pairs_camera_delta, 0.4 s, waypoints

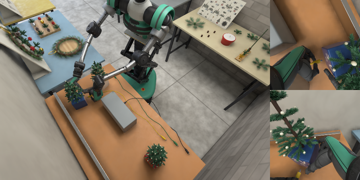R -429 41 1066, 34 92 21, -89 38 -25, 72, tips 15 -12 123, 15 106 124, 6 44 74, -10 40 66, -22 39 60. L -336 45 1096, -68 2 73, -36 -88 -32, 2, tips 17 -34 106, 19 -56 108, 7 -46 62, -10 -43 56, -22 -42 50. Base. Camera 1776, 2 -52 -85

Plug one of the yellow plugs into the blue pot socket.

R: position x=+1 y=+1 z=+0 grip=-1 thumb thumb_x=+0 thumb_y=+0 thumb_z=+0 index index_x=+0 index_y=-1 index_z=+1 middle middle_x=+0 middle_y=+0 middle_z=+1 ring ring_x=+0 ring_y=+0 ring_z=+0 little little_x=+1 little_y=+0 little_z=+0 | L: position x=-3 y=+1 z=-2 rotation rx=-0.1 ry=+0.0 rz=+0.0 grip=-1 thumb thumb_x=+2 thumb_y=-8 thumb_z=-4 index index_x=+2 index_y=+9 index_z=-5 middle middle_x=+0 middle_y=+0 middle_z=+0 ring ring_x=+0 ring_y=+0 ring_z=+0 little little_x=+0 little_y=+0 little_z=+1 | base forward=+0 left=+0 turn_left=+0.0
